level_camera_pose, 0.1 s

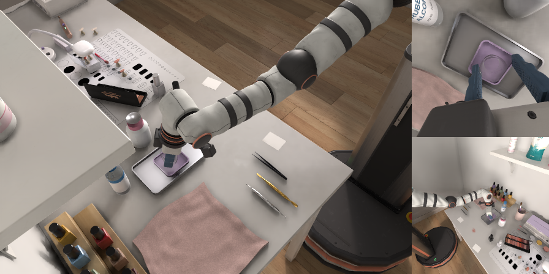R -142 701 442, -25 97 1, 4 0 100, 56. Camera 1477, -5 81 59, 100 7 0
R465675360475597501504500600056

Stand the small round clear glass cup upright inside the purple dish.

R465670360
